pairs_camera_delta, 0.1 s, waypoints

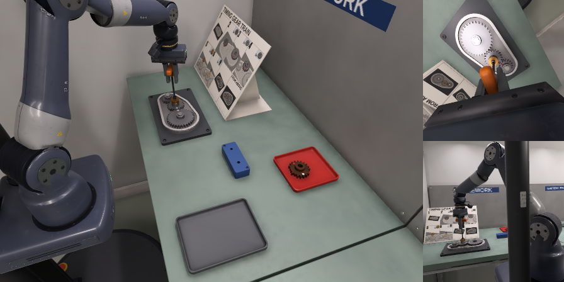R -138 -218 977, 2 72 69, -100 -5 8, 17. Base. Camera 664, -2 -72 -69

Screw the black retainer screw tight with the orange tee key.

position x=+0 y=+0 z=+0 rotation rx=-0.7 ry=-20.7 rz=-20.0 grip=-17 | base forward=+0 left=+0 turn_left=+0.0
